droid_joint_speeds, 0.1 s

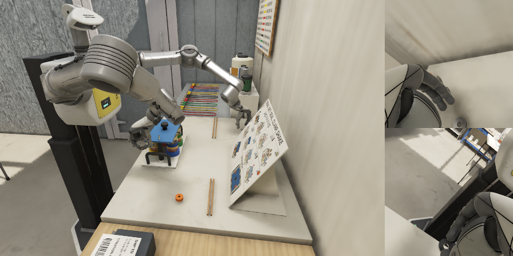R joints 101 57 -119 123 -51 64 57, 330 -169 115, 0 0 -100, -100 1 0, 6, tips 17 35 122, 18 67 123, 7 47 70, -11 45 62. L joints 88 41 -106 61 -110 59 -89, 786 255 32, 0 0 -100, -77 -64 0, 50, tips 13 -18 134, 25 -84 135, 7 -83 136, -11 -43 71. Torso joints 701. Base. Camera 649 -870 583, -13 88 -46, 99 13 -2

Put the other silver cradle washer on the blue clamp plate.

[0.24, -0.37, 0.33, -0.38, 0.29, 0.60, -0.38, 1.00, 0.000, 0.013, 0.003, 0.000, 0.000, 0.000, 0.000, 0.010, -0.007, 0.000, 0.000, 0.000, 0.00, 0.00, 0.00, 0.00, 0.00, 0.00, 0.00, 0.52, 0.000, 0.000, 0.000, 0.000, 0.000, 0.000, 0.000, 0.000, 0.000, 0.000, 0.000, 0.000, 0.000, 0.000, 0.000, 0.00]
